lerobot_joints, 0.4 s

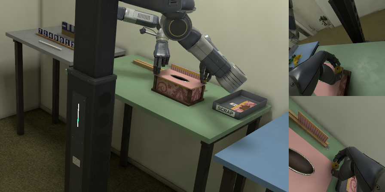R joints 42 52 -89 101 24 -74 52, 510 -106 111, 0 0 -100, 100 10 0, 23, tips 16 27 124, 24 64 125, 7 66 125, -10 42 56, -22 42 51. L joints 37 72 -96 79 110 -85 -98, 405 112 111, 0 0 -100, 74 68 0, 23, tips 14 -28 124, 24 -66 126, 6 -65 125, -9 -41 57, -22 -41 52. Torso joints 630. Base. Camera -1059 -1070 764, 70 60 -39, 68 -73 10
{"right_j1.pos": 42.3, "right_j2.pos": 52.1, "right_j3.pos": -88.5, "right_j4.pos": 101.0, "right_j5.pos": 24.1, "right_j6.pos": -74.2, "right_j7.pos": 52.1, "right_grip.pos": 24, "right_thumb_x.pos": 15.7, "right_thumb_y.pos": 27.0, "right_thumb_z.pos": 124.1, "right_index_x.pos": 24.3, "right_index_y.pos": 64.3, "right_index_z.pos": 125.2, "right_middle_x.pos": 6.6, "right_middle_y.pos": 66.0, "right_middle_z.pos": 124.8, "right_ring_x.pos": -9.9, "right_ring_y.pos": 41.9, "right_ring_z.pos": 55.9, "right_little_x.pos": -21.9, "right_little_y.pos": 41.9, "right_little_z.pos": 50.8, "left_j1.pos": 37.3, "left_j2.pos": 72.2, "left_j3.pos": -96.1, "left_j4.pos": 79.2, "left_j5.pos": 110.5, "left_j6.pos": -84.6, "left_j7.pos": -98.1, "left_grip.pos": 24, "left_thumb_x.pos": 14.2, "left_thumb_y.pos": -27.8, "left_thumb_z.pos": 124.0, "left_index_x.pos": 24.3, "left_index_y.pos": -65.7, "left_index_z.pos": 125.5, "left_middle_x.pos": 5.9, "left_middle_y.pos": -65.4, "left_middle_z.pos": 125.1, "left_ring_x.pos": -9.3, "left_ring_y.pos": -41.3, "left_ring_z.pos": 57.1, "left_little_x.pos": -22.3, "left_little_y.pos": -41.0, "left_little_z.pos": 51.9, "t1.pos": 630.4, "forward.pos": 0.0, "left.pos": 0.0, "turn_left.pos": 0.0}

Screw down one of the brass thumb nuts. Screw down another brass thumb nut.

{"right_j1.pos": 48.5, "right_j2.pos": 63.0, "right_j3.pos": -92.4, "right_j4.pos": 92.4, "right_j5.pos": 65.3, "right_j6.pos": -52.2, "right_j7.pos": -3.6, "right_grip.pos": 34, "right_thumb_x.pos": 15.2, "right_thumb_y.pos": 23.5, "right_thumb_z.pos": 124.1, "right_index_x.pos": 24.4, "right_index_y.pos": 69.3, "right_index_z.pos": 125.2, "right_middle_x.pos": 6.5, "right_middle_y.pos": 70.5, "right_middle_z.pos": 124.8, "right_ring_x.pos": -9.9, "right_ring_y.pos": 40.7, "right_ring_z.pos": 61.7, "right_little_x.pos": -21.4, "right_little_y.pos": 40.1, "right_little_z.pos": 55.3, "left_j1.pos": 53.8, "left_j2.pos": 69.7, "left_j3.pos": -100.1, "left_j4.pos": 95.9, "left_j5.pos": 100.6, "left_j6.pos": -60.7, "left_j7.pos": -59.9, "left_grip.pos": 33, "left_thumb_x.pos": 15.4, "left_thumb_y.pos": -23.9, "left_thumb_z.pos": 124.0, "left_index_x.pos": 24.3, "left_index_y.pos": -70.3, "left_index_z.pos": 125.5, "left_middle_x.pos": 5.9, "left_middle_y.pos": -70.0, "left_middle_z.pos": 125.1, "left_ring_x.pos": -10.3, "left_ring_y.pos": -40.2, "left_ring_z.pos": 63.2, "left_little_x.pos": -21.3, "left_little_y.pos": -40.0, "left_little_z.pos": 54.9, "t1.pos": 630.6, "forward.pos": 0.1, "left.pos": 0.1, "turn_left.pos": 0.0}
